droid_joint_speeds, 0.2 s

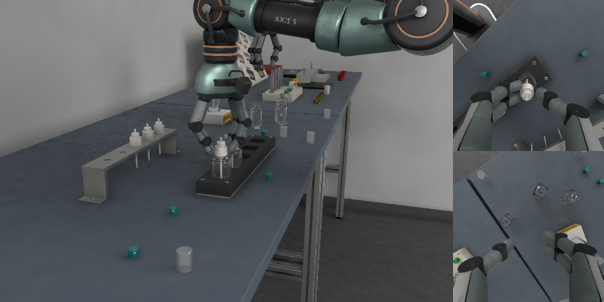R joints 27 12 75 11 -102 -75, 557 -331 1013, 0 0 -100, 31 95 0, 45, tips 0 -32 145, 12 30 146, -12 30 147. L joints -4 9 102 9 -97 -121, 397 282 934, 1 0 -100, 55 84 0, 22, tips 0 21 146, 12 -18 146, -12 -19 146. Torso joints 925. Base. Camera 20 1018 1164, 43 -86 -28, -90 -44 0

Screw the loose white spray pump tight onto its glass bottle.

[0.00, 0.00, 0.00, 0.00, 0.00, 0.00, 0.64, 0.000, 0.000, 0.000, 0.000, 0.000, 0.000, 0.000, 0.000, 0.000, -0.02, 0.00, 0.02, -0.01, 0.00, 2.18, 0.83, 0.000, 0.000, 0.000, 0.000, 0.000, 0.000, 0.000, 0.000, 0.000, 0.000, 0.000, 0.000, 0.00]
